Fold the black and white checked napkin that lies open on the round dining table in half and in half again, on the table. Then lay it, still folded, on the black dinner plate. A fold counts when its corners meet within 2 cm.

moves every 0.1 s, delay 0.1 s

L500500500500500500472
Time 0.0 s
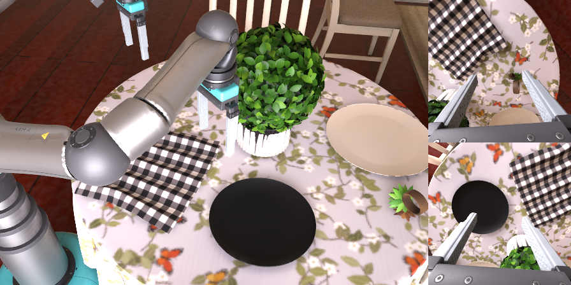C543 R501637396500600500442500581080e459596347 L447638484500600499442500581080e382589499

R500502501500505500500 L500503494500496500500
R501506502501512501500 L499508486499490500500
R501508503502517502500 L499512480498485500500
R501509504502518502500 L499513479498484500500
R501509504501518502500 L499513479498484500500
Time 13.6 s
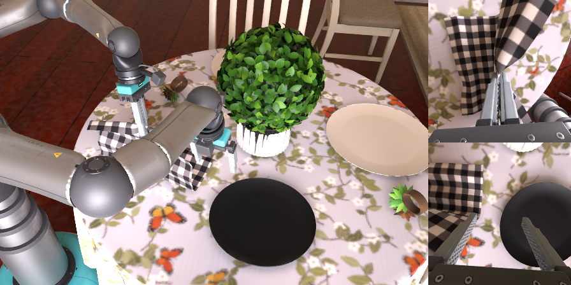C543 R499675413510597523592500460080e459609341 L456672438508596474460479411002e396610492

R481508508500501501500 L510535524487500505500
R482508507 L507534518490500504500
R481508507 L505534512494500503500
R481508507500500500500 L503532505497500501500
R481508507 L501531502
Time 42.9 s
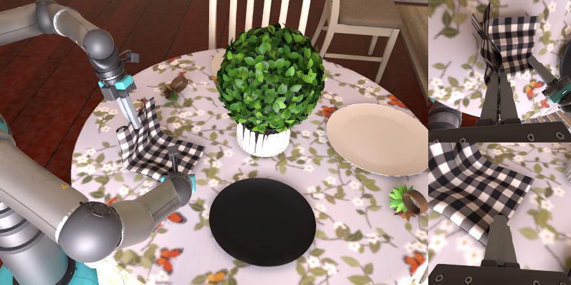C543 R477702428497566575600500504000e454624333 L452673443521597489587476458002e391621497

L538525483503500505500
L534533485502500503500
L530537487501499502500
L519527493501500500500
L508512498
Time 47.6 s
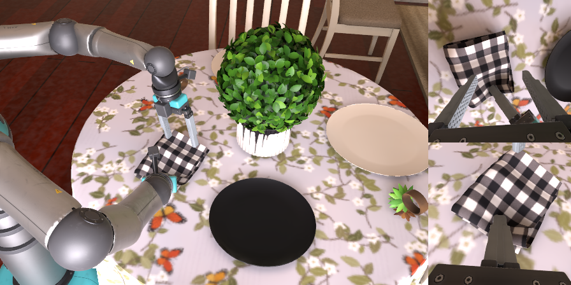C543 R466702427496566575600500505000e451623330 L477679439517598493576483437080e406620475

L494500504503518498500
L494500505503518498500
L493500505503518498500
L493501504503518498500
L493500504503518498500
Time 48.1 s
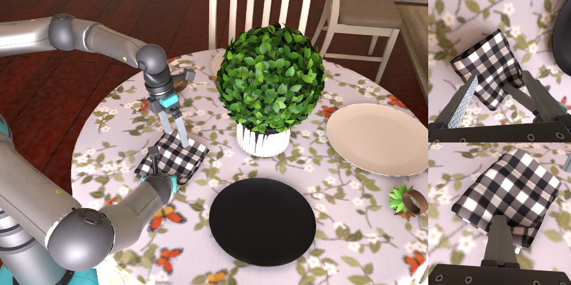C543 R466702427496566575600500505000e451623330 L473679442518598492552484416080e404620480

L493500504503518498500
L494500505503518498500
L494500504503517498500
L493500504503517498500
L493500504503518498500
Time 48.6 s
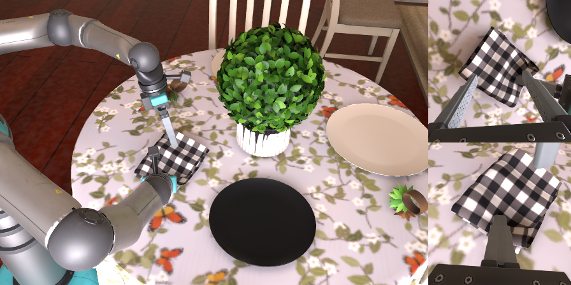C543 R466702427496566575600500505000e451623330 L470679444520598492522487403080e400620485

L493500505503518498500
L493500504503518498500
L493501504503518498500
L493501504503518498500
L493500504503517498500
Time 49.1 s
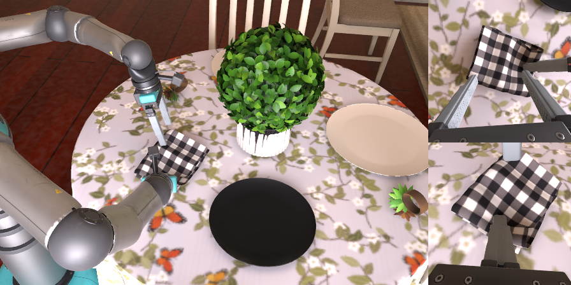C543 R466702427496566575600500505000e451623330 L466679446521597490488493401080e397620490

L493500504503517498500
L493500504504518498500
L494500504503517498500
L497500502502510499500
L499501500500504500500
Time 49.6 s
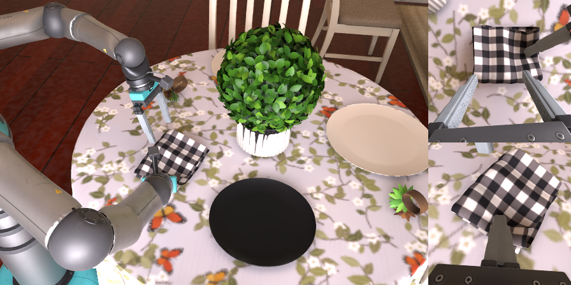C543 R466702427496566575600500505000e451623330 L463679448522597489458500409080e394620494

L500500499500501500500
L500500500
L500501501
L498517502
L495535503
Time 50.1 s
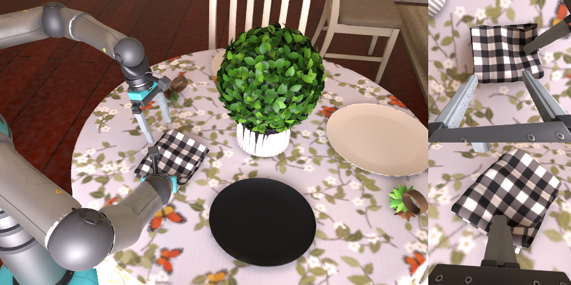C543 R466702427496566575600500505000e451623330 L462684449522597489456500410080e394621494

L493542504
L492539504
L491532504
L490524504
L490516504
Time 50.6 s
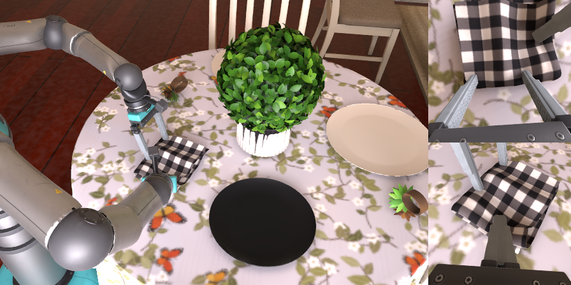C543 R466702427496566575600500505000e451623330 L458700451522597489456500410080e390631496

L492510504
L493508503
L495507503
Le499498501
L497505502
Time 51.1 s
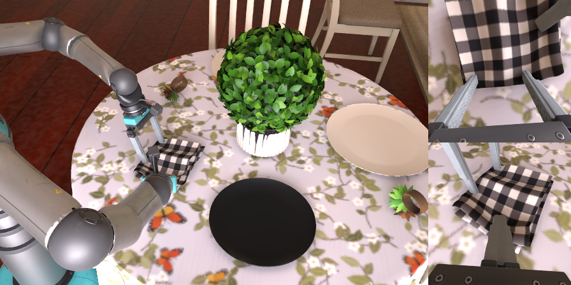C543 R466702427496566575600500505000e451623330 L455702452523597489456500410080e387632497

hold
hold
L498490499
L499475495
L502467487
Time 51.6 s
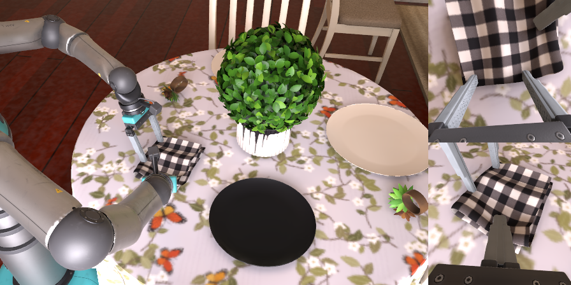C543 R466702427496566575600500505000e451623330 L455698451522597489457500410080e388629498

L501471480
L500485478
L497501479
L494515486
L492523494
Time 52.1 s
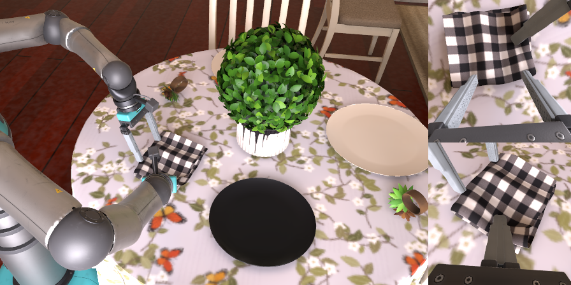C543 R466702427496566575600500505000e451623330 L454693441522597489456500410080e392627494

L492524500
L493520502
L494514503
L494510503
L495510504
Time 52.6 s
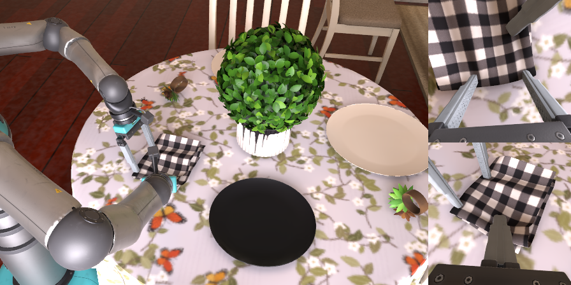C543 R466702427496566575600500505000e451623330 L450701442522597489456499410080e389632496

L497509502
hold
hold
L499504501
hold
L499501501
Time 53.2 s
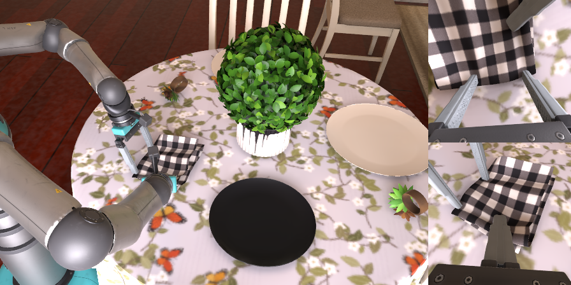C543 R466702427496566575600500505000e451623330 L450703442523597489456500410080e389632496

L501487502
L504471504
L511459507
L517457510
L522456513
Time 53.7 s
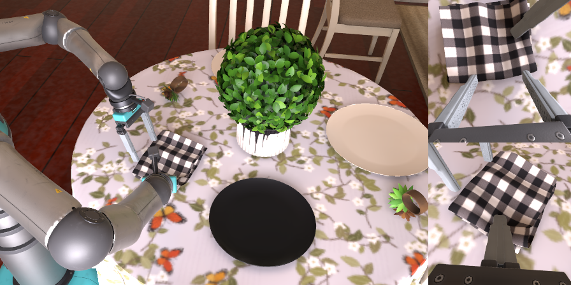C543 R466702427496566575600500505000e451623330 L454688445522597489457500410080e390624497

L522459513
L514474508
L505491503
hold
hold
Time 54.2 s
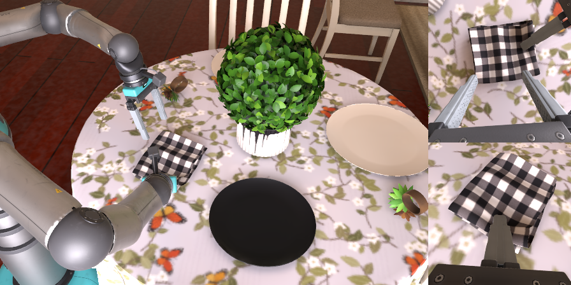C543 R466702427496566575600500505000e451623330 L460676449522597489456500410080e392618496

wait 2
R500493499
R500483499
R499476498
R497474495
R494472488499498500500
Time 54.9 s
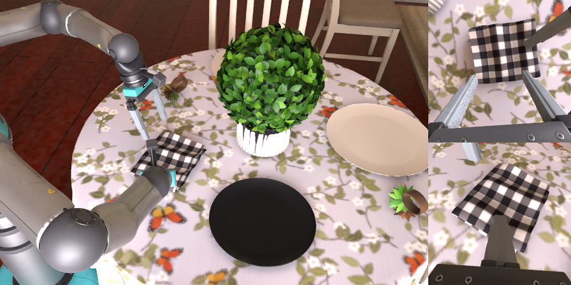C543 R465693426496566575600500505000e449619326 L460676449522597489456500410080e392618496

R491470481498496500500
R487471473497494500500
R485476469496492500500
R489486479
hold
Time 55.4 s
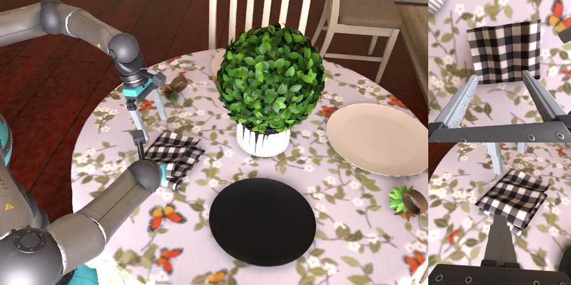C543 R459680413490570571599500514000e437615314 L459676448522597489456500410080e392618496

R500500500500499500500
hold
R500500500
hold
hold
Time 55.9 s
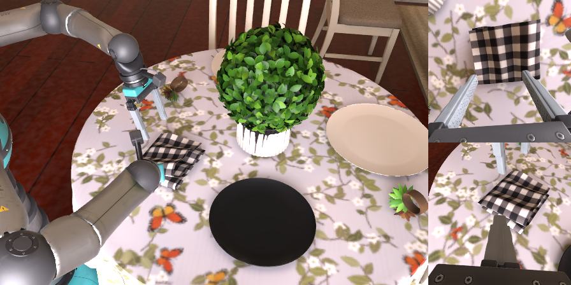C543 R459680413489570571599500515000e437615314 L460676449522597489456500410080e392618496

hold
hold
hold
hold
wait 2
R499500500496494497540 L512503496
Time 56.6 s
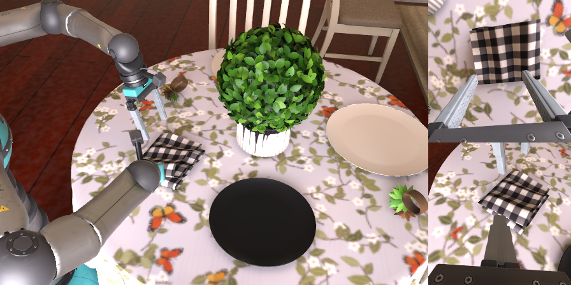C543 R459680413489570571599500515000e437615314 L460676449522597489456500410080e392618496

R499499499492489494540 L523506492
R500499498490487493540 L528509489
R500499498490486492540 L527508489
R499499498490486492540 L527508490
R499499498490486492534 L527509491
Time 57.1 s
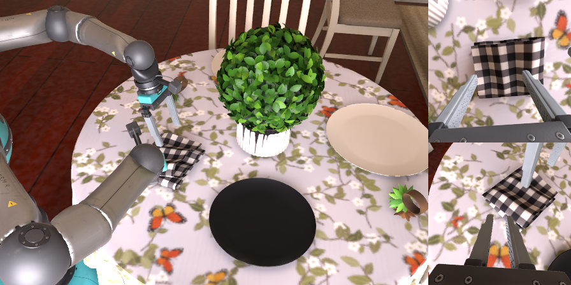C543 R459679413485581557593493536031e443615319 L472680444522597489456499410080e401620484

R500498498490487492500 L522511492
R500498498490487493500 L517514494
R500498498490486493500 L511519496
R500498498490486493500 L505522498
R500498498490486492500 L502524500
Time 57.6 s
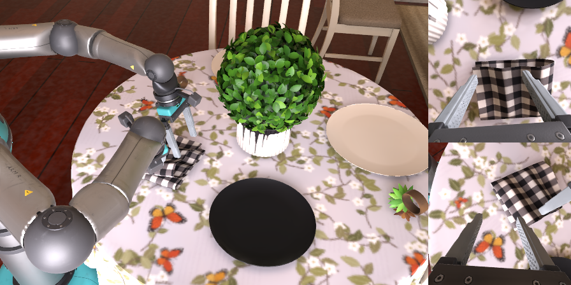C543 R459679412484592537580490559060e450614326 L481688440522597489456500410080e406625474

R500498498490486492500 L500524501
R501498498490487493500e512493518 L500521500e499507498
R501498498490487493500 L500518500e501508496
R501497498490487492500 L500514500
R501498498490486492500 L500511500
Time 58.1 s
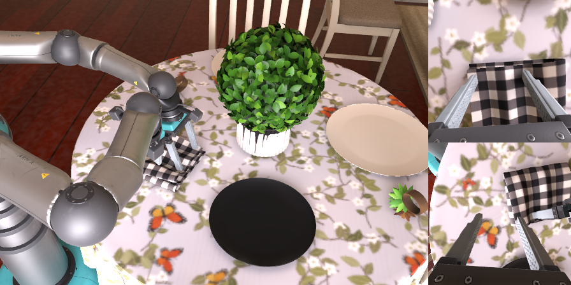C543 R459677411491598516561493579060e456611336 L481699440522597489456500410080e406630472

R501498498490486493500 L500510500
R501497498490487493500 L500509500
R501498499494492496500 L500506500
hold
hold
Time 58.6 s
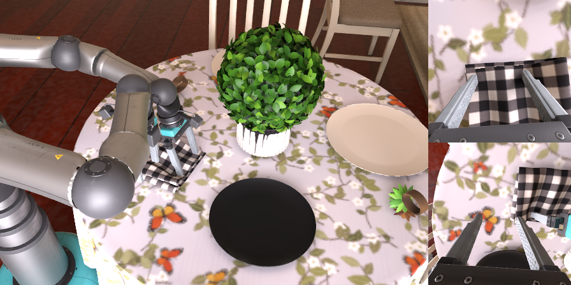C543 R459676410500600500543500590060e459609343 L481702440522597489456500410080e406631471

hold
L499486501
L496469502
L490460505
L483464508
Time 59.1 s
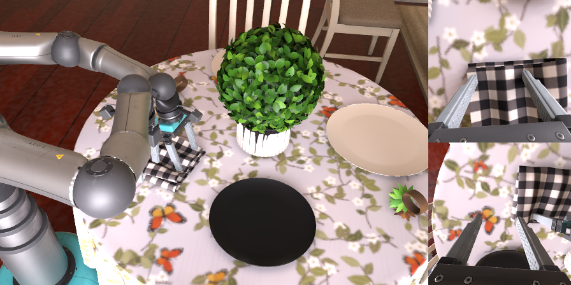C543 R460676410500600500544500590060e459610343 L480694441522597489456500410080e405626477

L473475514
L465488518
L462503519
L465515517
L472525512
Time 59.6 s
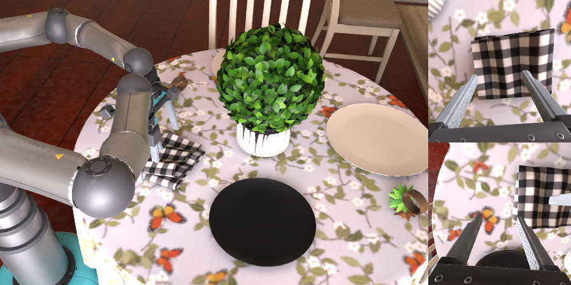C543 R460676410500600500544500590060e459610342 L464687449523597489456500410080e393623495

L481529509
L487529505
L491524504
L492517503
L494512503
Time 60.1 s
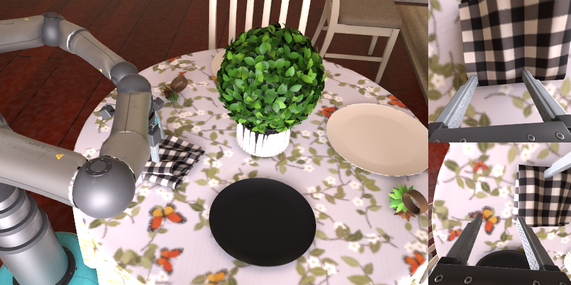C543 R460676410500600500544500590060e459610343 L455700453522597489456500410080e387630498

L495508502
L496506502
L496504502
L497501501
L499492500
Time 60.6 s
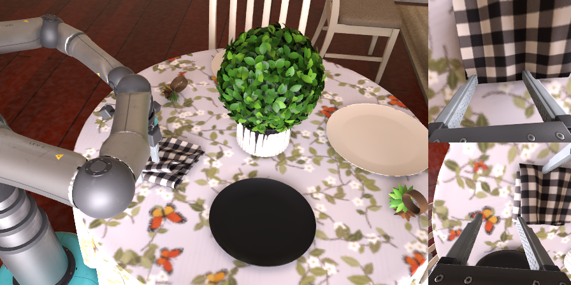C543 R460676410500600500544500590060e459610343 L453703454523597489457500410080e386631499

L502481500
L506468499
L509459498
L512453497
L513454498
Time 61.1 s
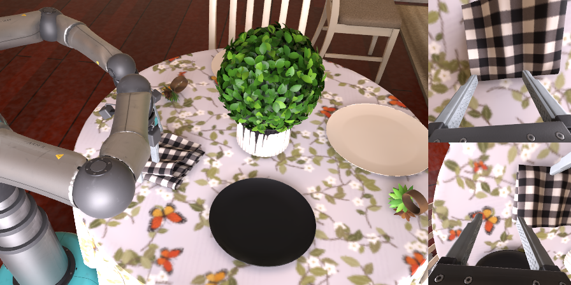C543 R460676410500600500544500590060e459610343 L456688454522597489456500410080e388622499

L509470498
hold
hold
hold
hold
R507502515 L484492511
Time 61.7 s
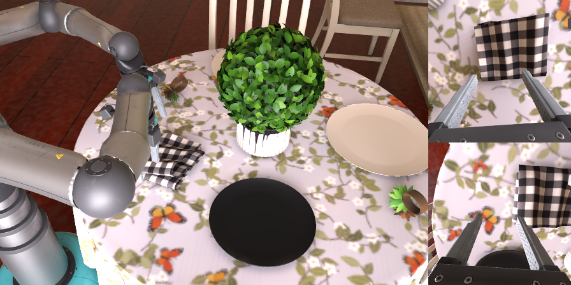C543 R460676410500600500544500590060e459610343 L459678453522597489456500410080e390618498

R513505529499500500500 L468484522
R513511532 L462480528
R511518525 L461481526
R508526515 L460482524
R504530509 L459483524
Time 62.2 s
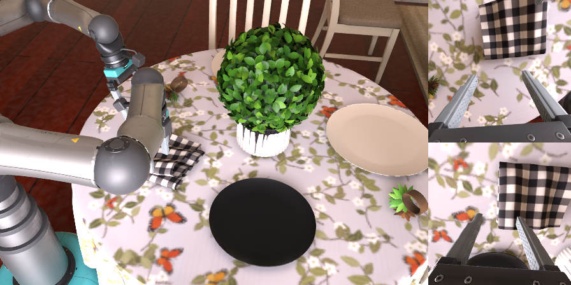C543 R465682422499600499544501590060e464612357 L442669464523597489456500410080e371614511

R502531504 L457486522e456492516
R501531501 L456488520e453491513
R500528500 L455489520
R499524500 L454490520
R500519500 L454489519
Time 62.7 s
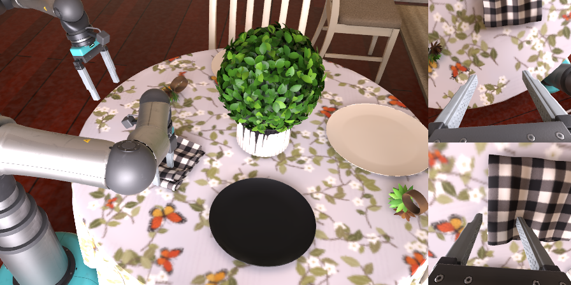C543 R466699424500600499544501590060e465619360 L417661478523597489456500410080e345611518

R500515500 L457491517
R500509500 L473495511
L491498504
hold
hold
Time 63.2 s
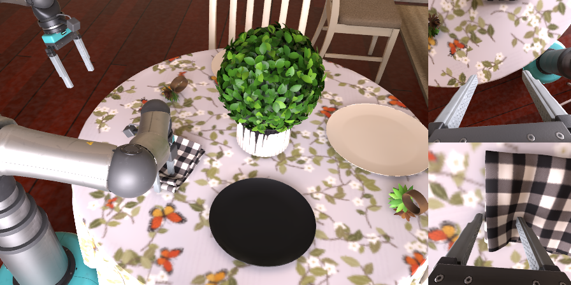C543 R466703424500600500544501590060e465621360 L405659482523597489456500410080e331610517

hold
hold
hold
L501500501
hold
hold
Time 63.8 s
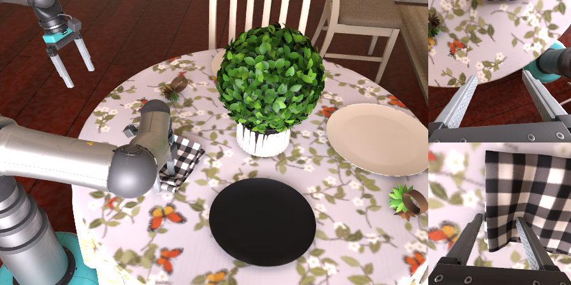C543 R466703424500600500544500590060e465621360 L405659483522597489456500410080e331610517

hold
R502501504500500500460
R505501509500500500460
R505501510500500500460
R504501508500500500490
R503501507500500500490
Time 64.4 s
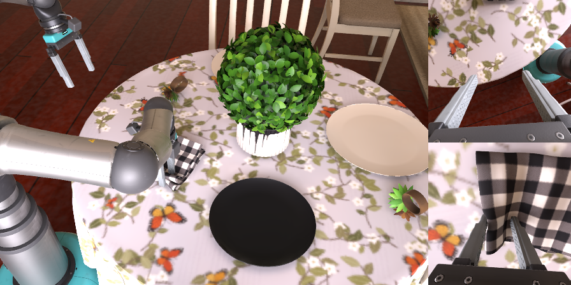C543 R468703427500600500544500590036e465621363 L405659483522597489456500410080e331610517

R503501506500500500490
R502501505500500500490
R502500504500500500490
R501500503500500500490
R500501502500500500492
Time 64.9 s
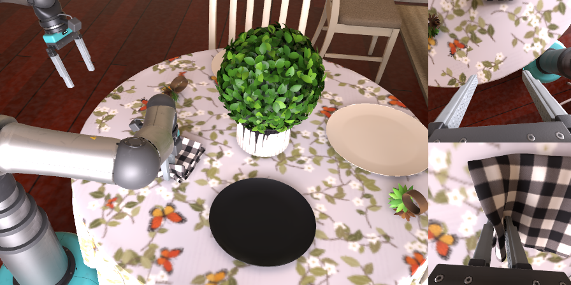C543 R469703430500600500544500590010e465621366 L405659483522597489456500410080e331610517

R500501501500500500493
hold
hold
R501493500506500497500
R502484501513500494500
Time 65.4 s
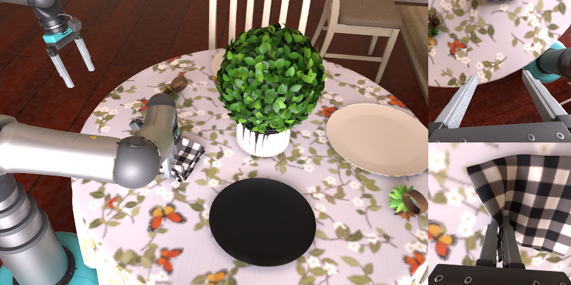C543 R469702430502600503544496590006e465621364 L405659483522597489456500410080e331610517

R502479502516500492500e495491465
R501479503517500492495e493493466
R501479503516500493500e492494467
R501480502515500494500
R500487501510500496500
